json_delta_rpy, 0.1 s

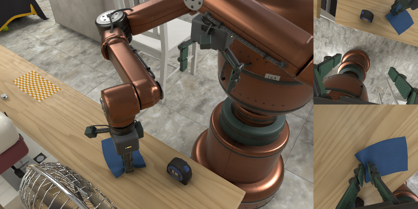R 674 -171 772, -1 -2 -100, -54 -84 2, 14. L 425 -75 984, 0 0 -100, 0 -100 0, 138. Camera 971 173 1466, -56 -43 -71, -61 80 -1

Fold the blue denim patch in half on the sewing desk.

{"right": {"grip": 0.07}}
